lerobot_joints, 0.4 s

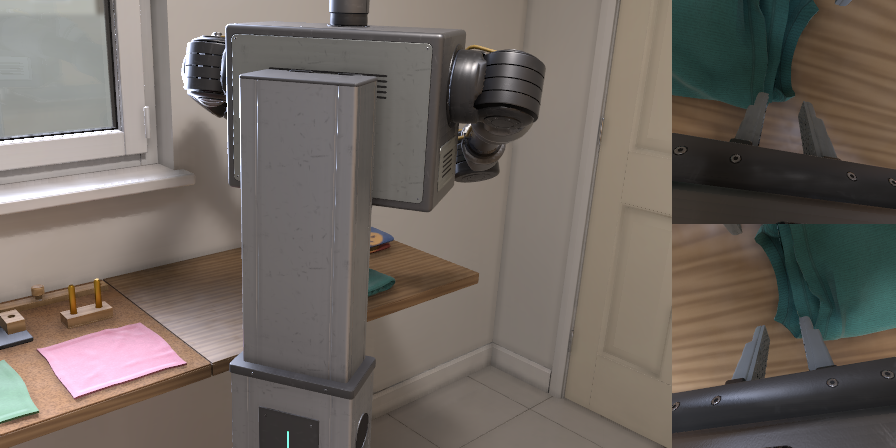R joints 62 -10 -106 85 -60 -35 118, 366 135 55, 14 25 -96, 87 -50 0, 34. L joints 78 33 -121 102 -50 -11 35, 422 229 56, -7 -12 -99, -87 49 1, 35. Torso joints 855. Base. Camera -1082 -406 697, 89 33 -31, 35 -93 3
{"right_j1.pos": 62.3, "right_j2.pos": -10.5, "right_j3.pos": -106.1, "right_j4.pos": 84.9, "right_j5.pos": -60.1, "right_j6.pos": -35.1, "right_j7.pos": 117.7, "right_grip.pos": 31, "left_j1.pos": 77.9, "left_j2.pos": 33.3, "left_j3.pos": -121.4, "left_j4.pos": 102.3, "left_j5.pos": -49.7, "left_j6.pos": -10.8, "left_j7.pos": 35.5, "left_grip.pos": 32, "t1.pos": 855.0, "forward.pos": 0.0, "left.pos": 0.0, "turn_left.pos": 0.0}

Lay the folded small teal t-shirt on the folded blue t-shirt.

{"right_j1.pos": 63.7, "right_j2.pos": -10.3, "right_j3.pos": -104.4, "right_j4.pos": 87.0, "right_j5.pos": -63.0, "right_j6.pos": -34.8, "right_j7.pos": 120.1, "right_grip.pos": 31, "left_j1.pos": 79.6, "left_j2.pos": 33.8, "left_j3.pos": -120.7, "left_j4.pos": 104.6, "left_j5.pos": -51.5, "left_j6.pos": -10.4, "left_j7.pos": 37.2, "left_grip.pos": 32, "t1.pos": 854.9, "forward.pos": -0.2, "left.pos": 0.0, "turn_left.pos": 0.0}
